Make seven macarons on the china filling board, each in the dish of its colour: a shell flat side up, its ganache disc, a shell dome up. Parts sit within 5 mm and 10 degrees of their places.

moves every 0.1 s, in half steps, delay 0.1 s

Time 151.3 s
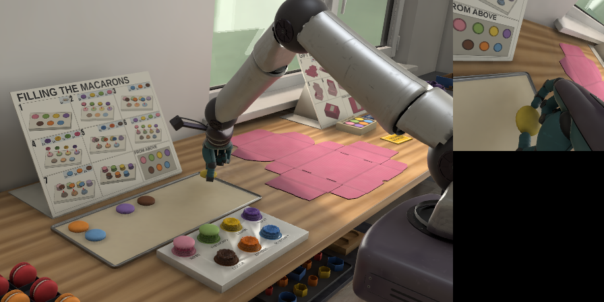C520 R498636571500600501496499600024t516520606i516574607m507544566r490541559l479540553e533525486

R540496367
R542498368
R542500368500502500500
R540502374
R535506390
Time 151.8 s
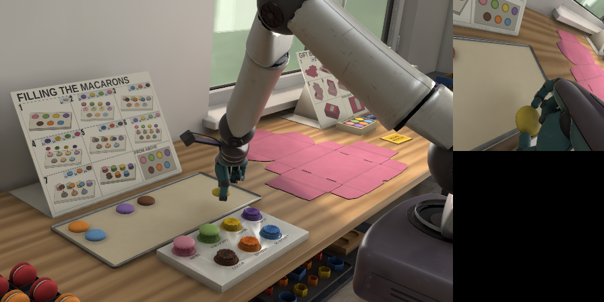C520 R507636543500600500497500600024t516520606i516574607m507544566r490541559l479540553e524515461

R529510412498502499500
R521516440
R513516464
R508512484
hold
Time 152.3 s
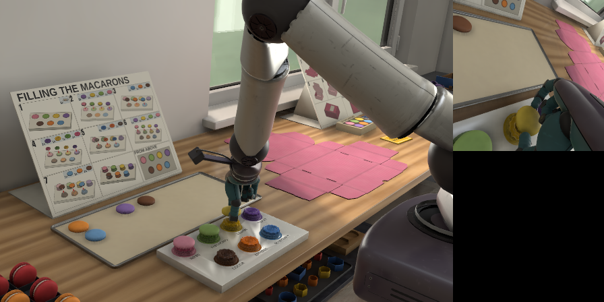C520 R512638525500600500498500600024t516520606i516574607m507544566r490541559l479540553e518516444

hold
hold
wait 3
R503500502
hold
Rt501502500i500496499r499501499l500501499
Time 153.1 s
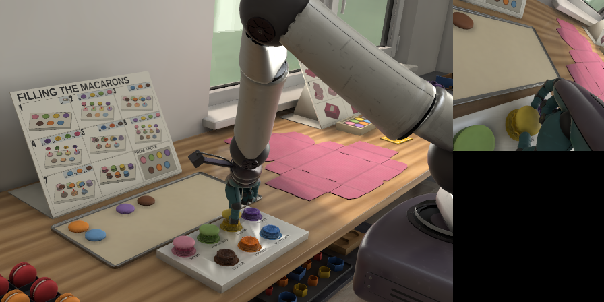C520 R512639524500600500498500600024t516520606i516574607m507544566r490541559l479540553e518517443

hold
hold
R503500499t501504500
R503504499
R504508500t500503499r500500501l500500501
